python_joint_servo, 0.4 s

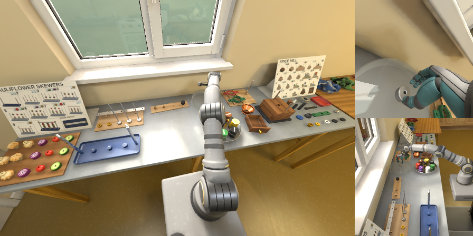R joints 9 57 -26 46 20 43 3, 670 -227 93, 0 0 -100, 87 -49 0, 32, tips 12 17 105, 17 62 106, 4 62 105. Torso joints 446. Base. Camera 17 142 635, 64 -13 -75, -20 -98 0
arm.servo_j([0.158, 1.000, -0.453, 0.805, 0.351, 0.755, 0.048])
arm.gripper.move(0.032)
arm.move_thumb(0.012, 0.017, 0.105)
arm.move_index(0.017, 0.062, 0.106)
arm.move_middle(0.004, 0.062, 0.105)
torso.move(0.446)
base.move(0.000, 0.000, 0.000)

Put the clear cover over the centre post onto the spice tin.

arm.servo_j([0.158, 1.018, -0.443, 0.837, 0.355, 0.705, 0.041])
arm.gripper.move(0.044)
arm.move_thumb(0.012, 0.011, 0.105)
arm.move_index(0.017, 0.068, 0.106)
arm.move_middle(0.004, 0.068, 0.105)
